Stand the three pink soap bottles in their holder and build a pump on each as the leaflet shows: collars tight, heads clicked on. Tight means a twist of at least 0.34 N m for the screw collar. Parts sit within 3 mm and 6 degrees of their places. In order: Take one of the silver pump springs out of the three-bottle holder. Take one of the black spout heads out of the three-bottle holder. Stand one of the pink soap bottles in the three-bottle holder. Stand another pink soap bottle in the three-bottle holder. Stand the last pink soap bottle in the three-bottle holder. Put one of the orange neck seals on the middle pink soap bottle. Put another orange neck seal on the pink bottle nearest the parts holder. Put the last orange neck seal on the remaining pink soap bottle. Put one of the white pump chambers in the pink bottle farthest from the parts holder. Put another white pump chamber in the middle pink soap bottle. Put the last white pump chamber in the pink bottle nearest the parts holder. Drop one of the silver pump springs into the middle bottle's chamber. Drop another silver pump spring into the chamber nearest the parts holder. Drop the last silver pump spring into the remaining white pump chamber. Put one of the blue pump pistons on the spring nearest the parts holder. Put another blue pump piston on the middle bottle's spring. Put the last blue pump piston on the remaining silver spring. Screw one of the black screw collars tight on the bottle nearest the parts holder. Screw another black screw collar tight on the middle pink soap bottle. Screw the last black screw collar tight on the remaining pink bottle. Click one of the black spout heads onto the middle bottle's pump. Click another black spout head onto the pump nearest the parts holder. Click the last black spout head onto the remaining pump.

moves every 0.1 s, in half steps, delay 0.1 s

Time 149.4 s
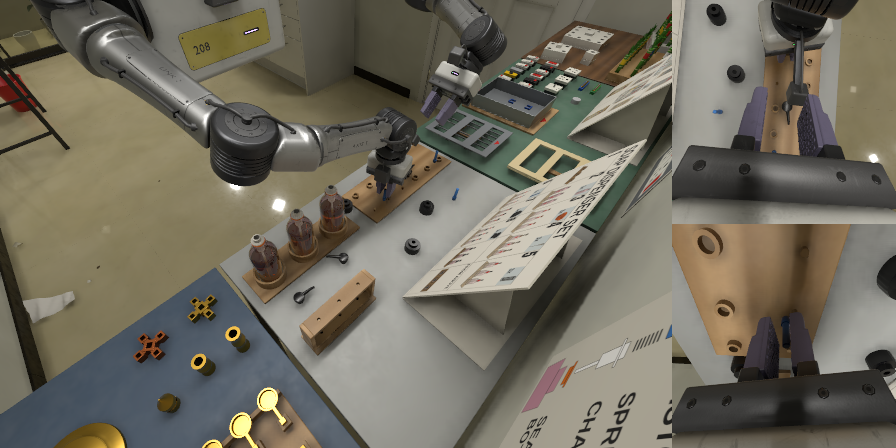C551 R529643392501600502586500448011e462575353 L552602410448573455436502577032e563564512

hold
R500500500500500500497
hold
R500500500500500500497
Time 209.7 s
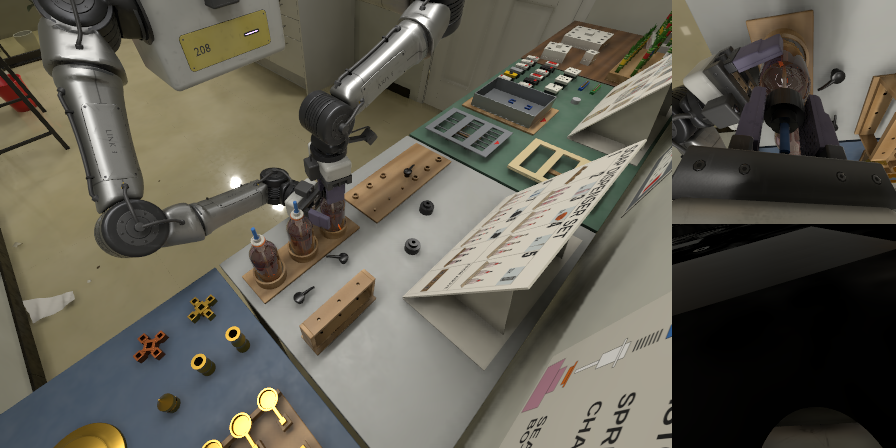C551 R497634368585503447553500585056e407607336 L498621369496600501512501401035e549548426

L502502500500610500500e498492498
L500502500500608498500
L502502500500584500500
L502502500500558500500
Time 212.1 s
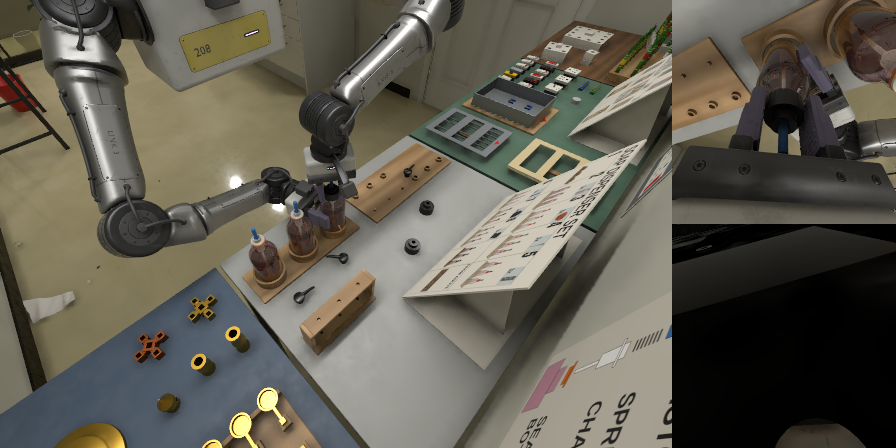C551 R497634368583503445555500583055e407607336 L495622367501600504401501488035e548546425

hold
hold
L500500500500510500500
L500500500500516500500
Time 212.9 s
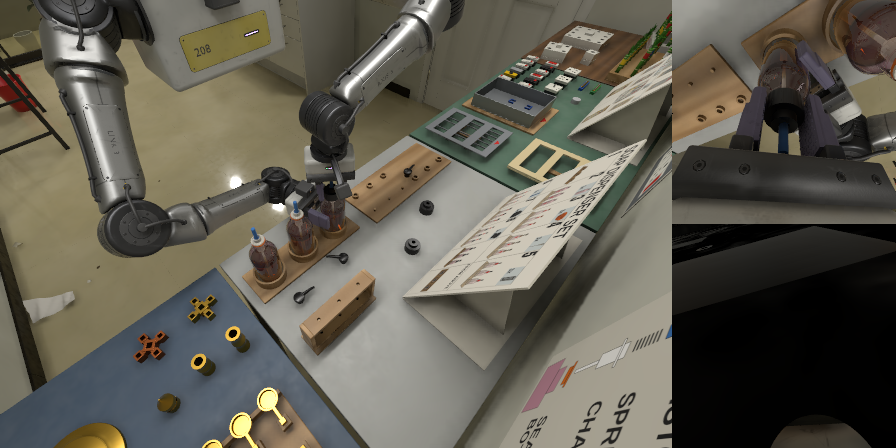C551 R497634368583503445555500583055e407607336 L495622367501600504400501494034e548546425

L500500500500500500500
L500500500500498500514
L500500500500498500511
hold
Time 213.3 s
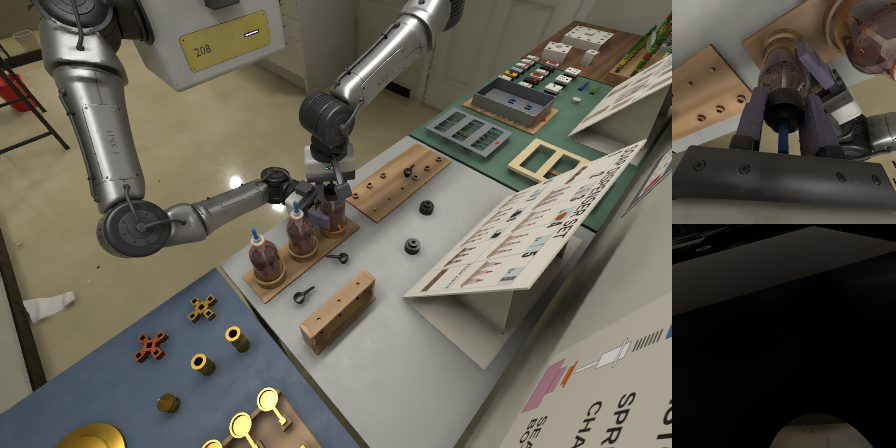C551 R497634368584503446554500584055e407607336 L495622367501600504400501493034e548546425

hold
hold
hold
hold
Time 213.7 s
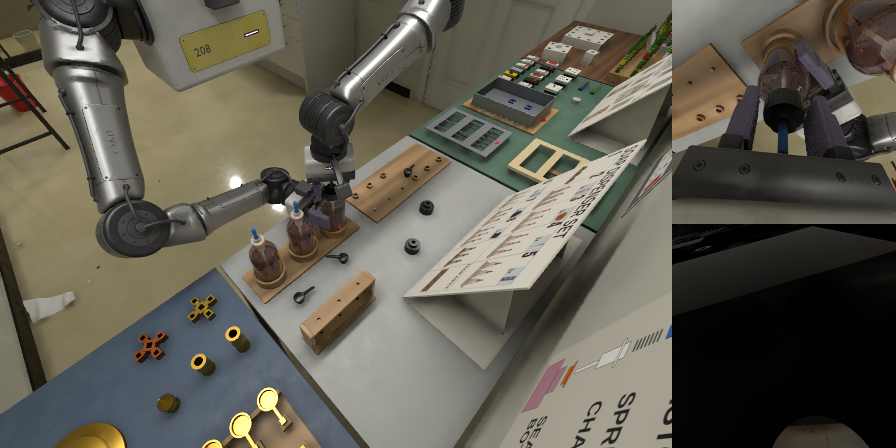C551 R497634368584503446554500584055e407607336 L495622367501600504400501493045e548546425

hold
hold
hold
R500500500500500500519
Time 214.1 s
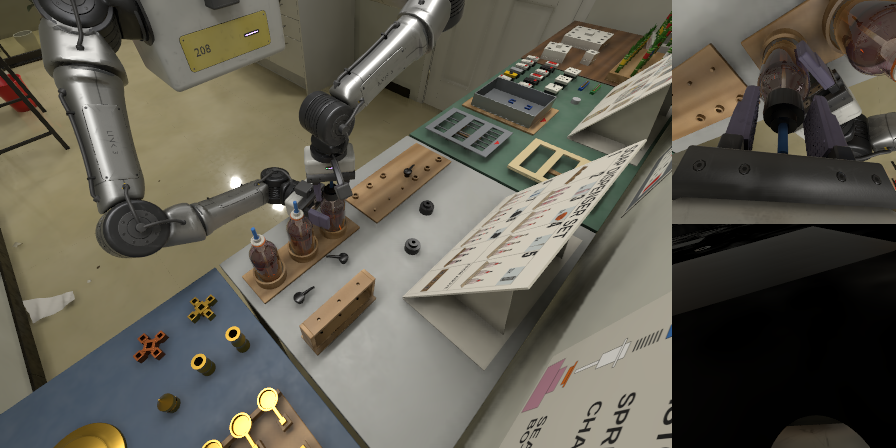C551 R497634368584503446554500584055e407607336 L495622367501600504400501493045e548546425

hold
hold
hold
hold
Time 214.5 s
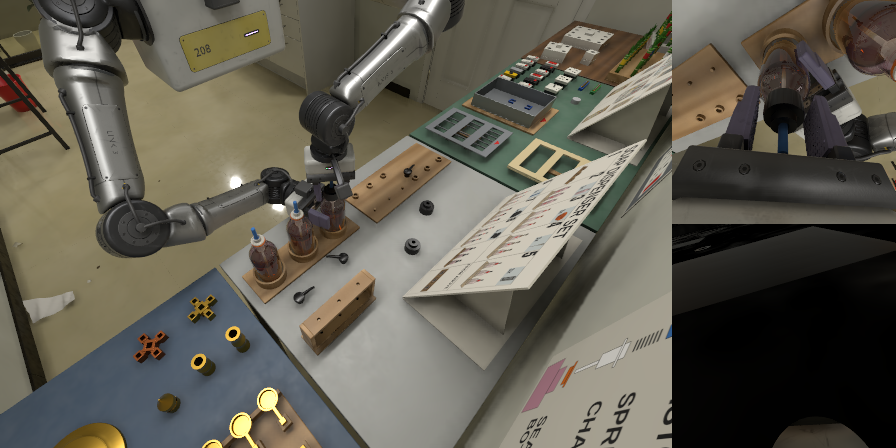C551 R497634368584503446554500584065e407607336 L495622367501600504400501493045e548546425

hold
hold
hold
R480500512 L500474500
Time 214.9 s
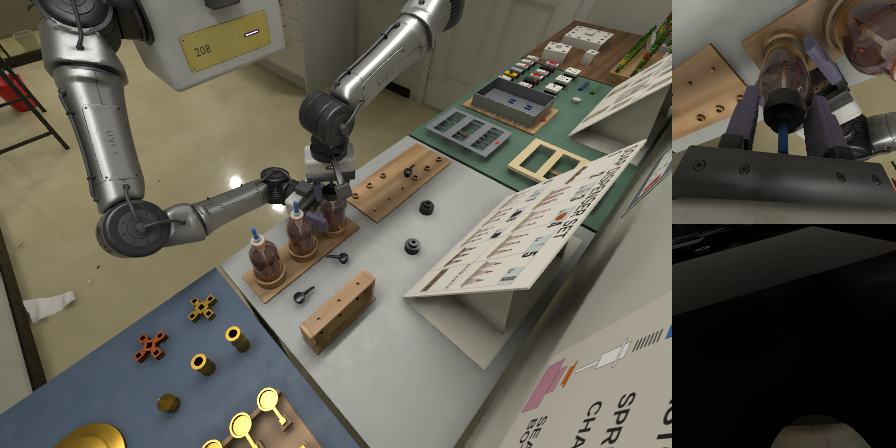C551 R497634368584503446554500584074e407607336 L495622367501600504400501493045e548546425

R458500526 L500448500e504462506
R438502538e468514506 L504424498500494500500e506448508
R432502540e464510508 L512414496500488500507e508448514
R426498520e452498498 L528414490500478500500e510450520
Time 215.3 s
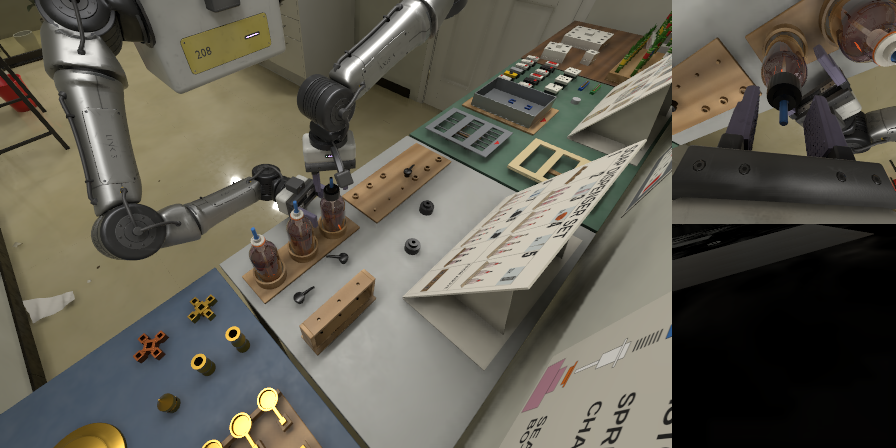C551 R485634375584504446554500584074e401609337 L497607367501600503401501488045e549536427

R422500490e438488482 L542436486500470500500e510464520
R430498450500498498500e430466466 L554482480500464500500
R442500424e430450458 L564532476500462500500
R458500428 L570566474500462500500
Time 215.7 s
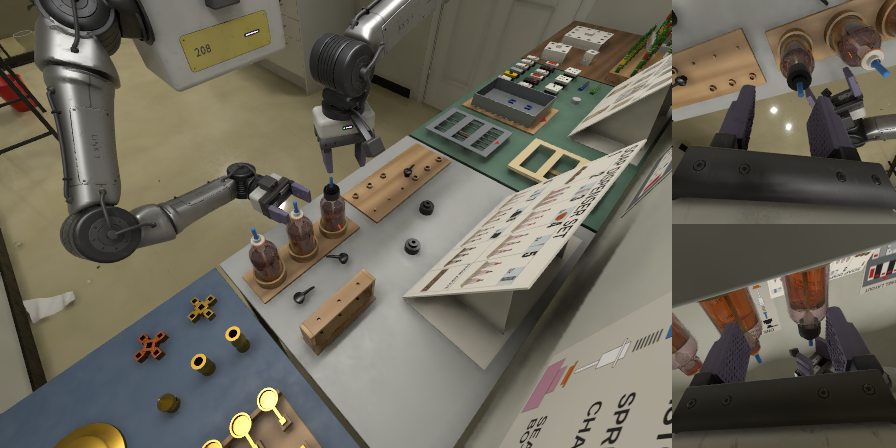C551 R472634369585503447553500585074e387603331 L506601364500600503405501468052e552534431

R472498448 L574578476500462500500
R486500476 L576580478500464500500
R496500492 L576580478500464500500
L574580476500462498500e494548492
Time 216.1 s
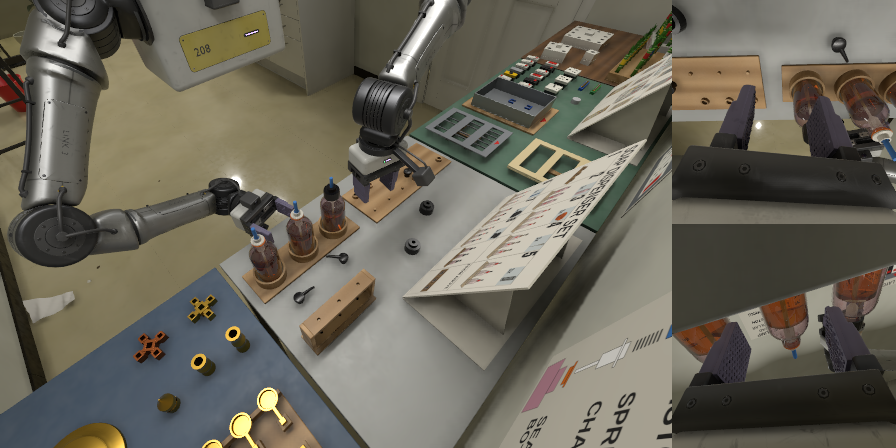C551 R467634360585503447553500585074e381599328 L525619358498600504420501440052e553545432

L574582474500462498500e490546492
L572582472498464498500
L568580476498464500500
L544570484498470500500
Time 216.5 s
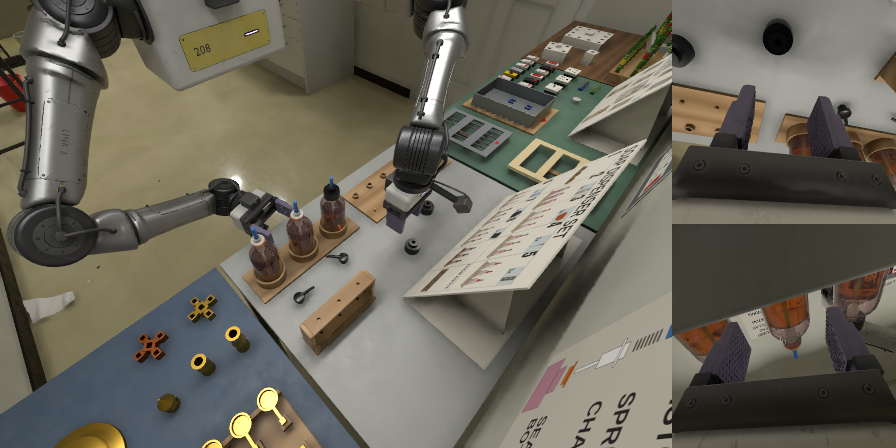C551 R467634360585503447553500585074e381599328 L541636353498600503439501420052e550557429

L520556492498480498500
L504532496498490498500
L500512500500496500500
hold
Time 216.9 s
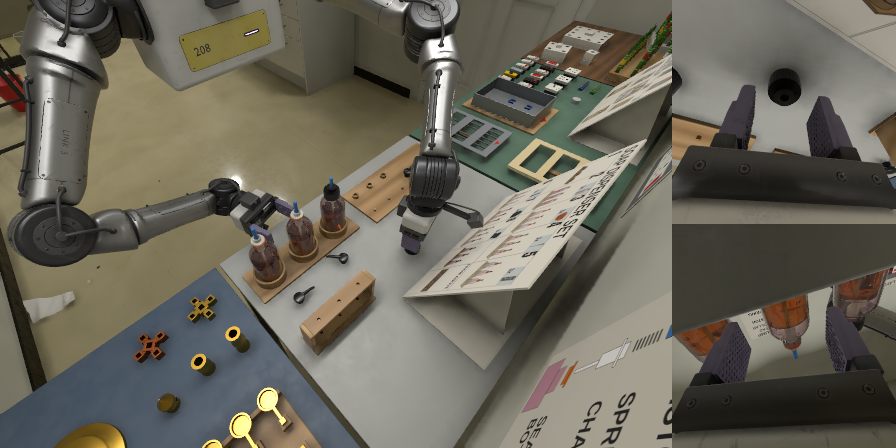C551 R467634360585503447553500585074e381599328 L544644352498600503448501415052e548562428

hold
L500520498
L500538498500502498500
L498536500
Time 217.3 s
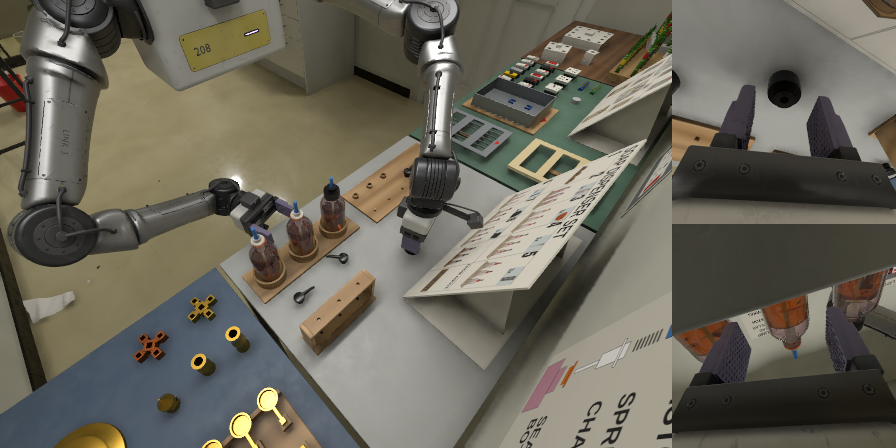C551 R467634360585503447553500585074e381599328 L544646352498600503448501415052e547565427

L500520502
L502514502e498502498
L502512500
L500510500
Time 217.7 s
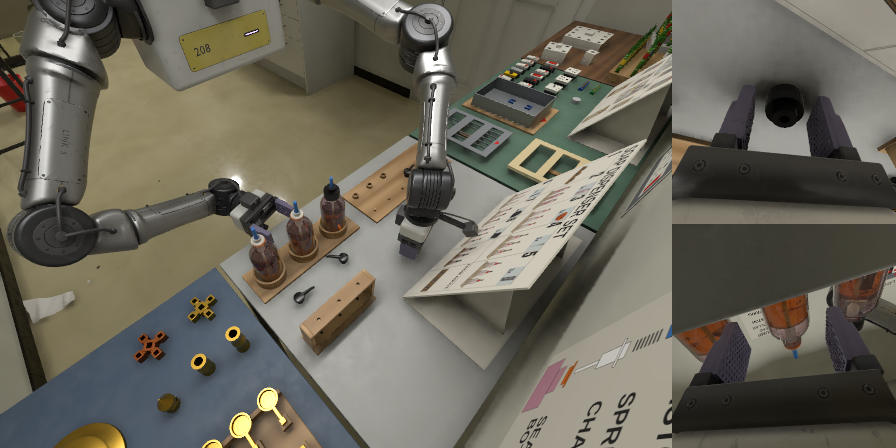C551 R467634360585503447553500585074e381599328 L544651352499600503447502415052e546567426

L498510500
hold
L500502500
hold
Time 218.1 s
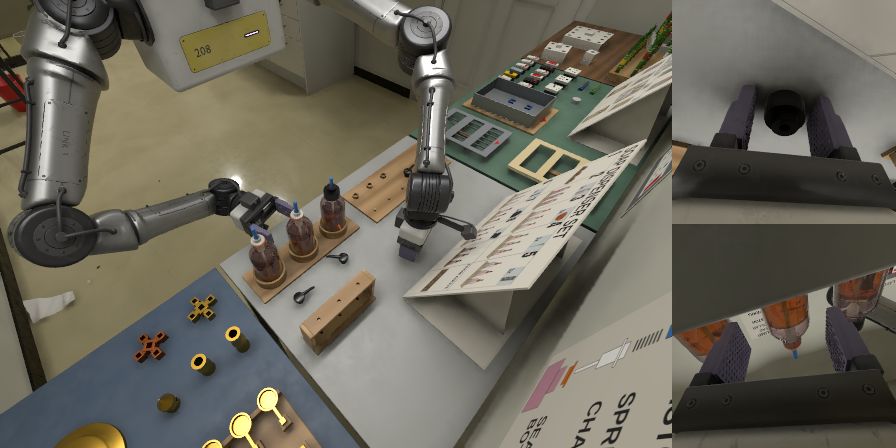C551 R467634360585503447553500585074e381599328 L544653352499600503447502415052e545568426

L500500500500500500492
hold
hold
hold
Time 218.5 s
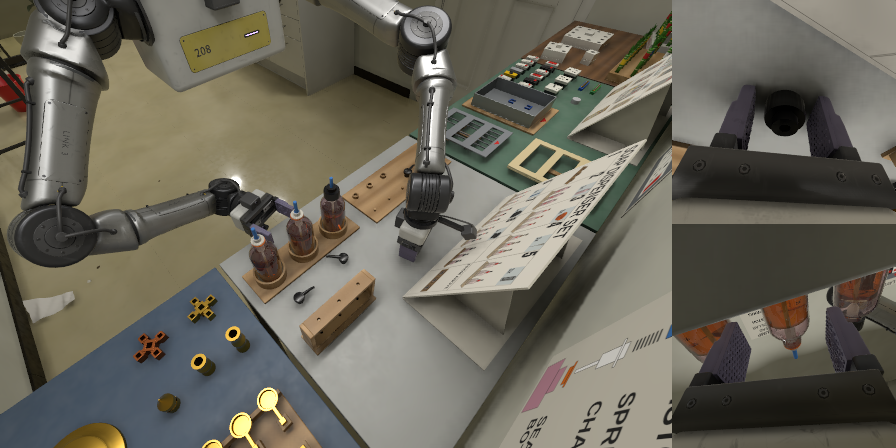C551 R467634360585503447553500585074e381599328 L544653352499600503447502415045e545568426

L500500500500500500492
hold
L500500500500500500492
hold
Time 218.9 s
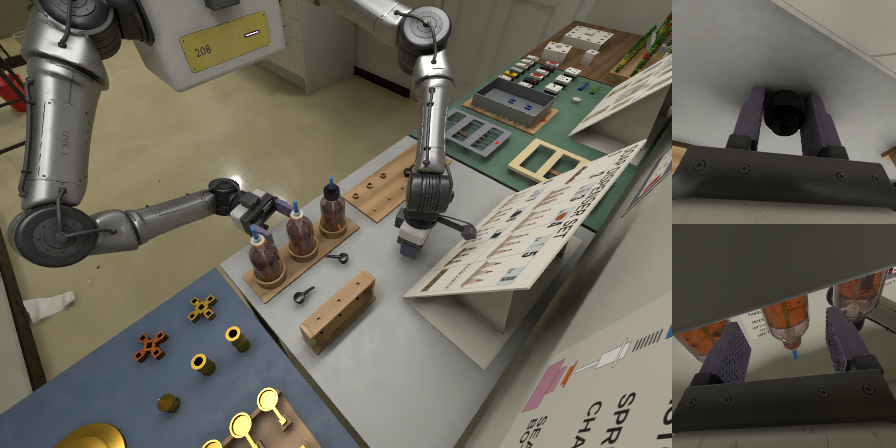C551 R467634360585503447553500585074e381599328 L544653352499600503447502415035e545568426

hold
hold
L500500500500500500492
hold
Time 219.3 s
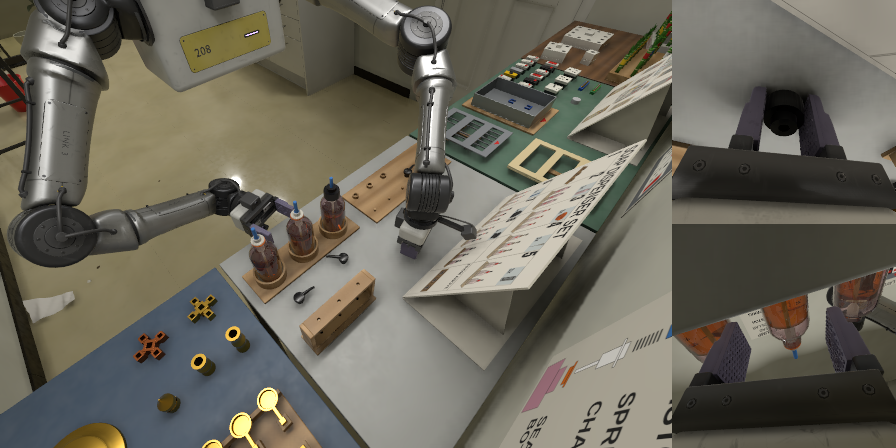C551 R467634360585503447553500585074e381599328 L544653352499600503447502415034e545568426

hold
R516500490 L500474500500500500490
R534500480 L498448500500496500500
R546498472 L490436500500476502500
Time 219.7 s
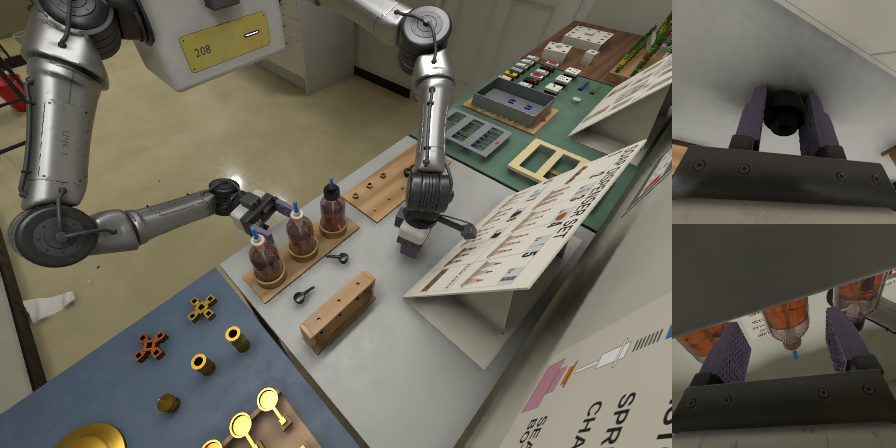C551 R470634358585503447553500585074e383599328 L543648352499600503448502415034e547564427

R546500472500498502500e528488490 L476440500502452502500e512458502
R538502474e528488492 L456452500504430502500e504462494
R532500478500500502460 L448460500506414504500e498472490
R518500486500500500460 L446464500506408504500e496478490
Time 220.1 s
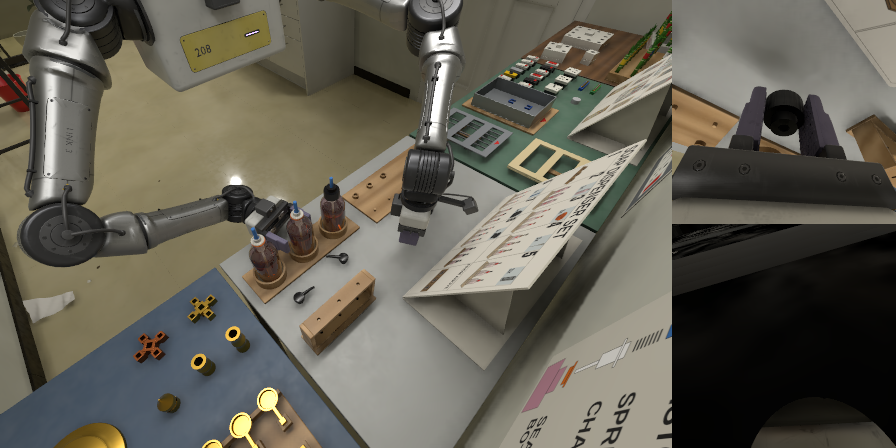C551 R478634353585503447553500585074e388597326 L537638353496600503485503401034e548557427

R506500496500500500460 L448464500506406502500e496474492
L446466498506406500500
L444468498506406500500
R500500500500500500460 L446466498506406498500
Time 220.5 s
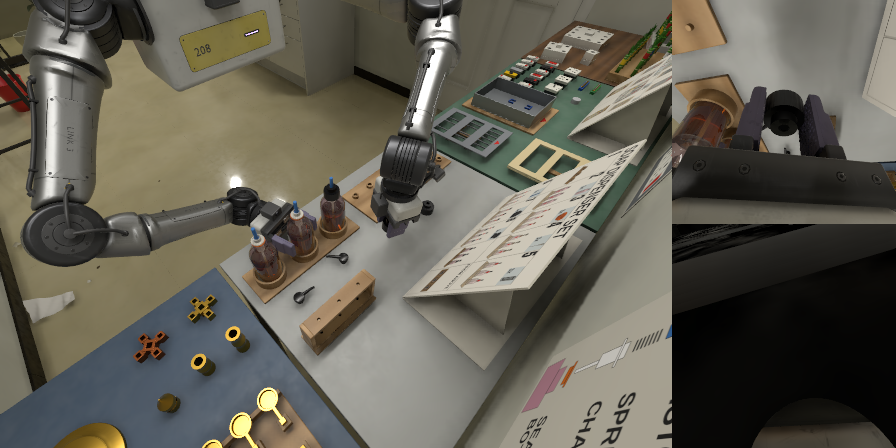C551 R480634352585504447553500585058e389596326 L524629355493600503558507419034e547552425

R500500500500500500460 L448464500506406498500e490470486
R500500500500500500490 L448464500506406496500e488468484
R500500500500500500490 L448464498506406496500e488470486
R500500500500500500490 L446466498504406496500e486472484
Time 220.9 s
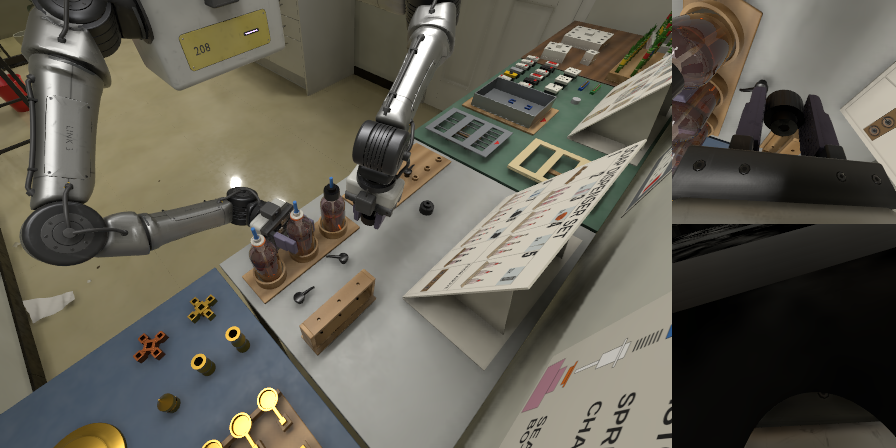C551 R480634352585503447553501585056e388597326 L512622356494600502597507475034e545546421

L448464498504404496500e484468484
L448466500504404496500e482468482
L448468500504406494500e480470482
L448464500502406494500e480466484
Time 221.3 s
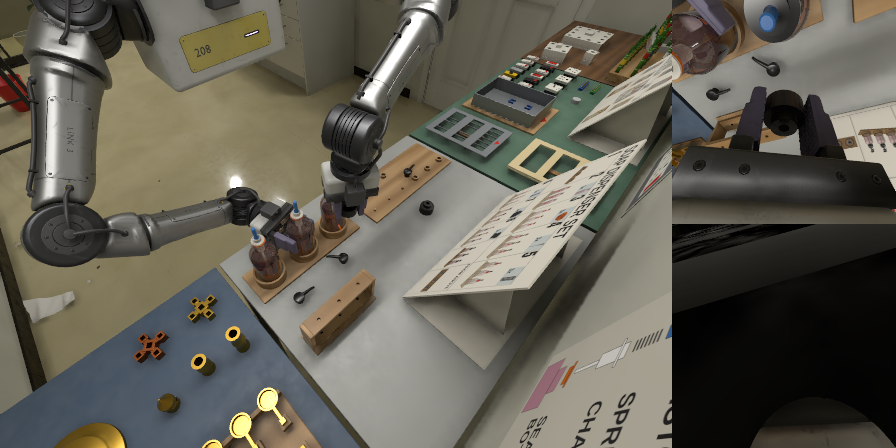C551 R480634352585503447553501585055e388596326 L499614355497600501590503544034e541539417

L446466498502406496500e476464482
L448464498500406496500
L444462498500406494500
L442460500500406494500
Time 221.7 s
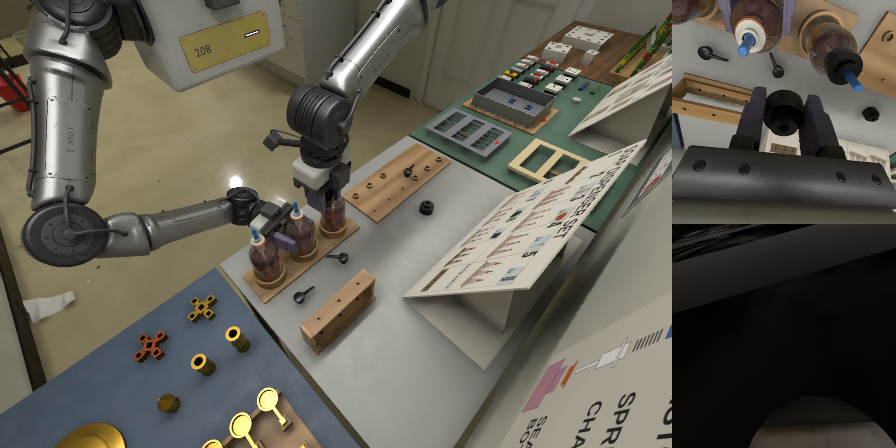C551 R480634352585503447553501585055e388597326 L486606354500600500541500591034e535531413

L440462498498408496500e464458480
L454484498496420496500e470470484
L476510500498436498500e476484486
L490520500500462500500e490498494
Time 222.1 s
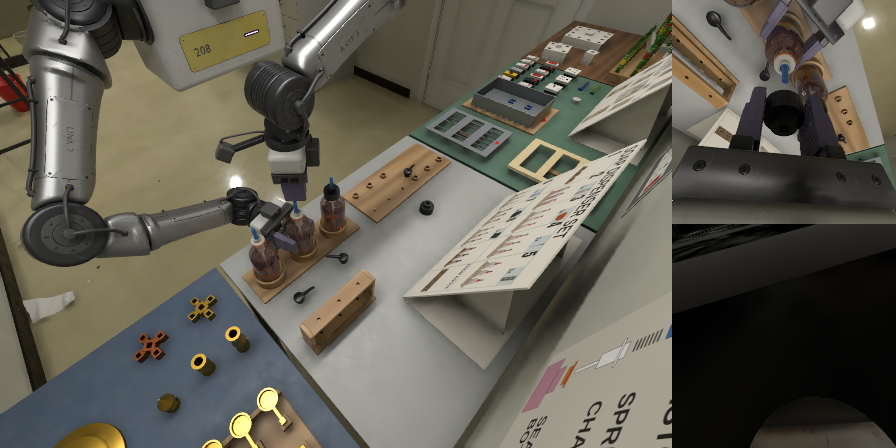C551 R480634352585503447553501585055e389597326 L477602353503600499489501599034e529525410

L498514500500484500500e496506496
L500512500
L500512500
L500512500
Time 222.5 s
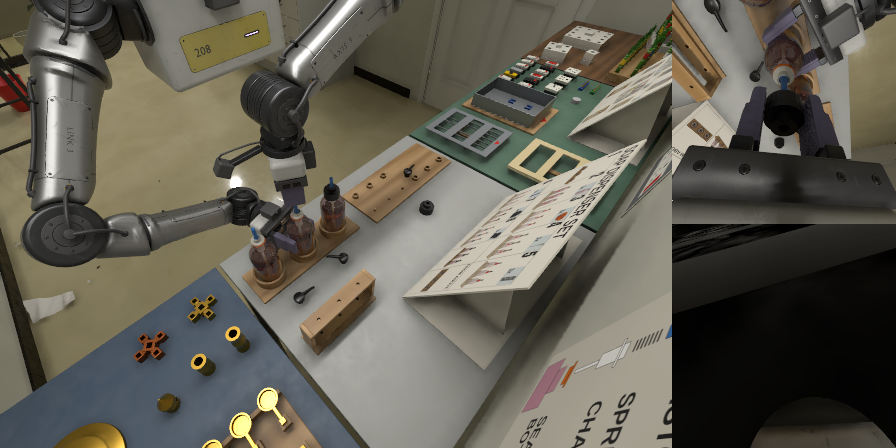C551 R480634352585503447553501585055e388597326 L476606352503600500477501597034e528527409

L500510500
L500506500
hold
hold
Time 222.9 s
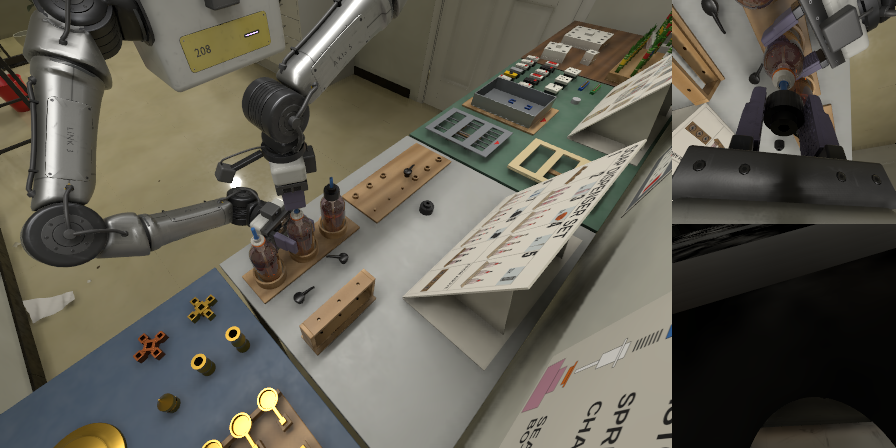C551 R480634352585503447553501585055e388597326 L476607352503600500477501597034e528528409

L500500500
L500504500
L500508500
L500512500
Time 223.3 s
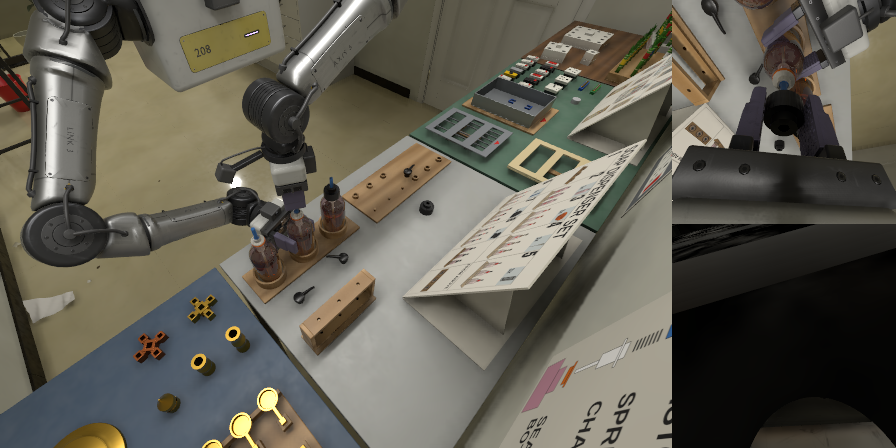C551 R480634352585503447553501585055e388597326 L476608353503600500477501597034e528528409

L500512500
L500510500
L500510500
L500512500
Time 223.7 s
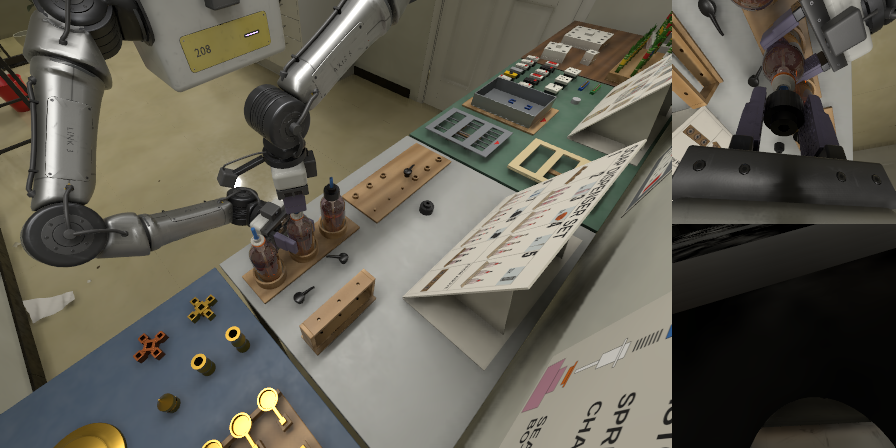C551 R480634352585503447553501585055e388597326 L476611353503600500477501597034e528530408

L500512500
L500512500
L500512500
L500510500
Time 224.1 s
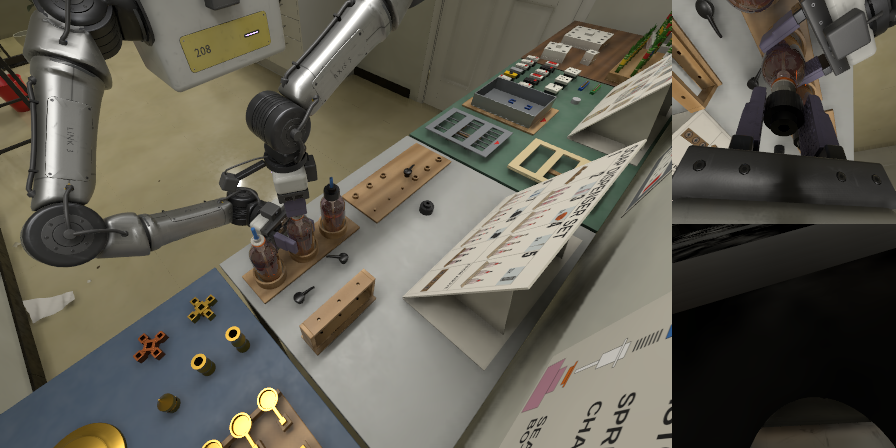C551 R480634352585503447553501585055e388597326 L476613352503600500477501597034e528531408

L502510500
L500512500
L500512500
L498510500
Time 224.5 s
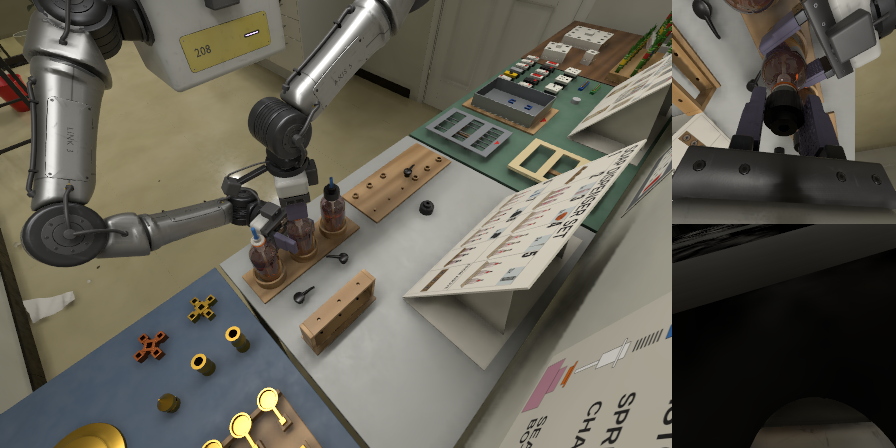C551 R480634352585503447553501585055e388597326 L476615352503600500477501597034e528533407

L500510500
L500510500
L500510500
L498512500
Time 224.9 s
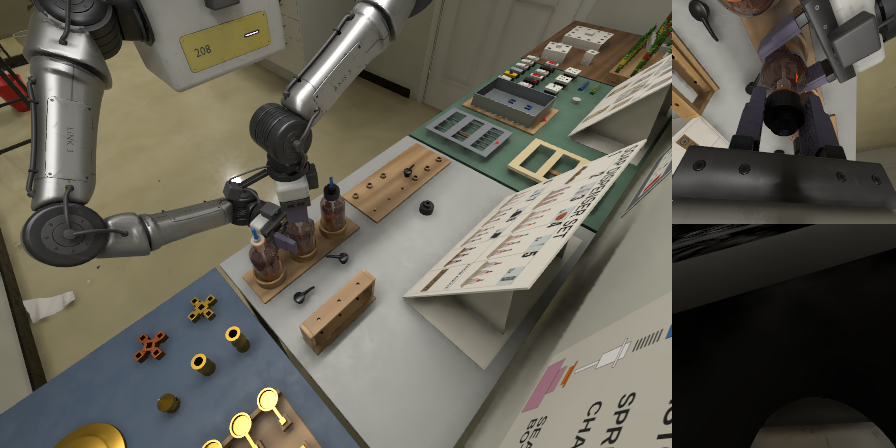C551 R480634352585503447553501585055e388597326 L476617352503600500477501597034e527534407

L498512500
L500510500
L500510500
L500512500
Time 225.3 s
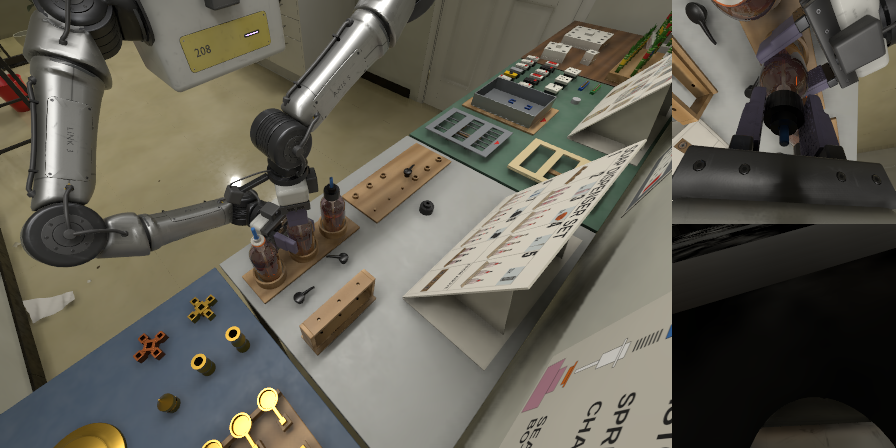C551 R480634352585503447553501585055e388597326 L476620352503600500477501597034e527536407

L500510500
L500500500
hold
hold
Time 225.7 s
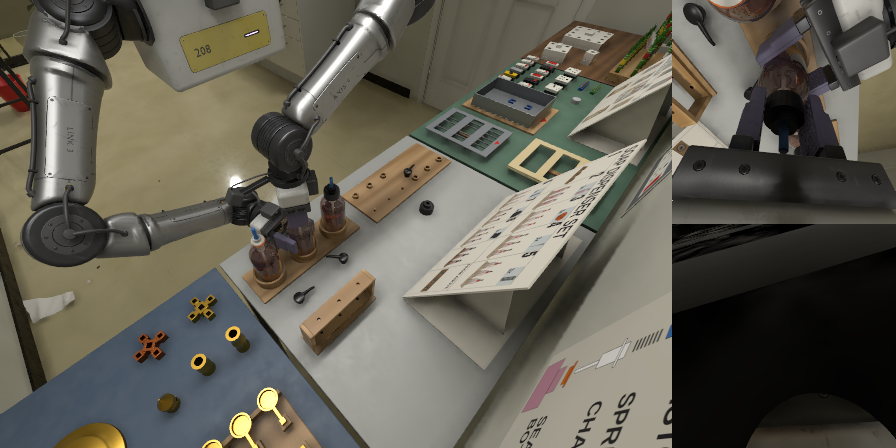C551 R480634352585503447553500585055e388597326 L476621352503600500477501597034e527537407

hold
hold
hold
L500500500500506500500
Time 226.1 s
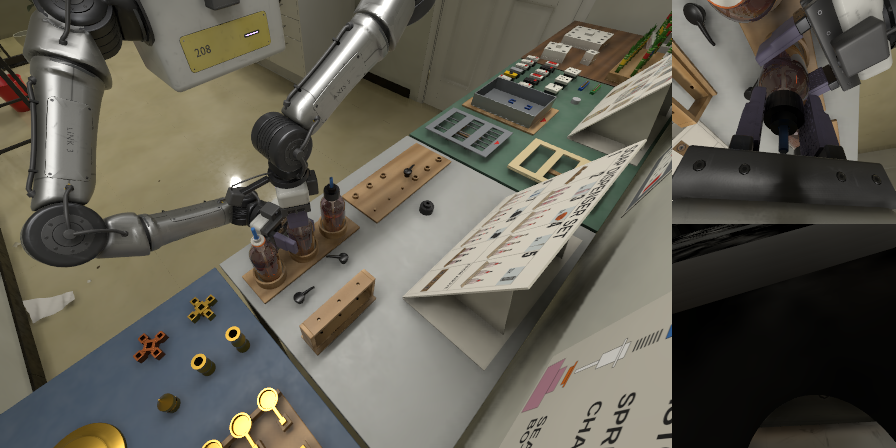C551 R480634352585503447553500585055e388597326 L476621352503600500477501597034e527537407

L500500500500544500500
L500500500500586500500
L502500500500608500500e504508502
L502500500500612500500
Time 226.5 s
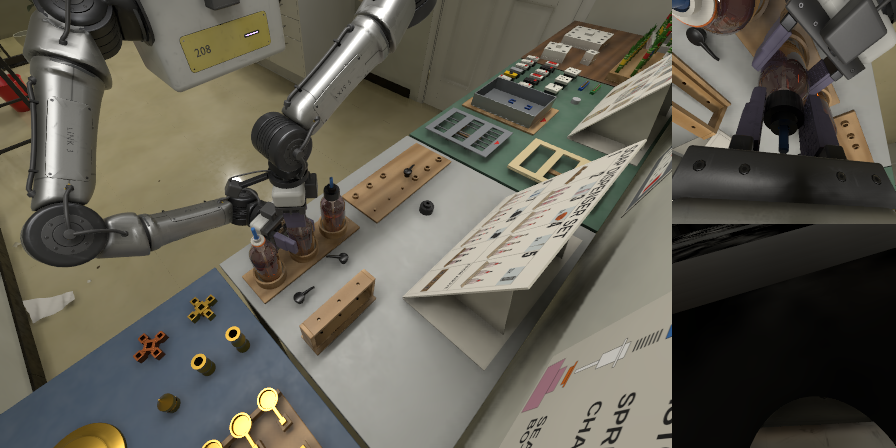C551 R480634352585503447553501585055e388597326 L476621354502600498529501596034e528538407

L500500500500612500500
L500500500500610500500e500504500
L500500500500610500500
L500500500500610500500
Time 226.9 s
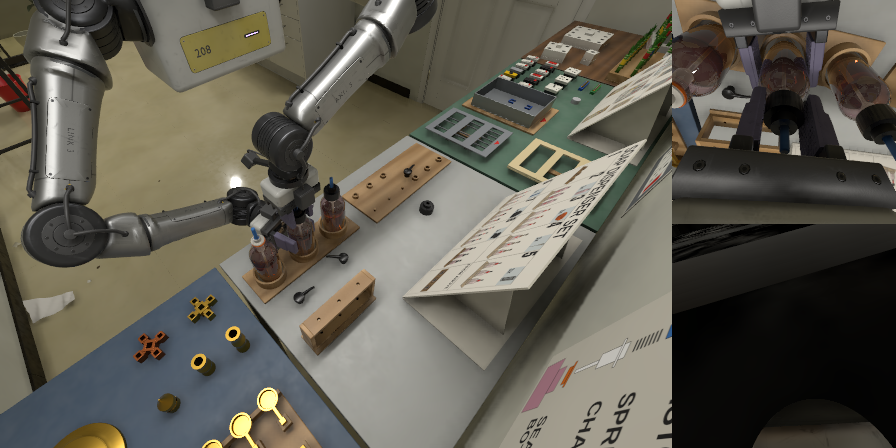C551 R480634352585503447553501585055e388597326 L477621355500600497585501553034e529540407

L500500500500612500500e504508502
L500500500500612500500
L502500498500612500500e500502500
L500502500500610500500
